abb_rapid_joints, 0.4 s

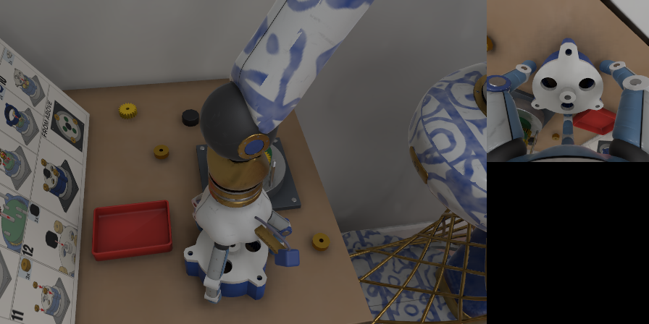R joints -14 46 -1 103 1 31 11, 511 111 31, 0 0 -100, 100 4 0, 107, tips 0 -62 147, 53 31 147, -53 31 147. Torso joints 572. Base. Camera 568 404 565, -14 -64 -75, -99 16 5
MoveAbsJ [-14.4,45.7,-0.7,103.4,0.7,30.9,11.2], vmax, fine, tool0;
g_MoveTo 107.3;
Set_thumb [0.0,-61.6,146.8];
Set_index [53.5,31.0,146.8];
Set_middle [-53.3,30.9,146.7];
Set_torso [571.9];
Set_base [0.0,0.0,0.0];

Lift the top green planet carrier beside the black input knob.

MoveAbsJ [-12.6,34.5,-0.8,106.0,0.5,39.7,9.5], vmax, fine, tool0;
g_MoveTo 91.3;
Set_thumb [0.0,-54.6,146.8];
Set_index [45.4,26.4,146.8];
Set_middle [-45.2,26.4,146.7];
Set_base [0.1,-0.1,0.0];
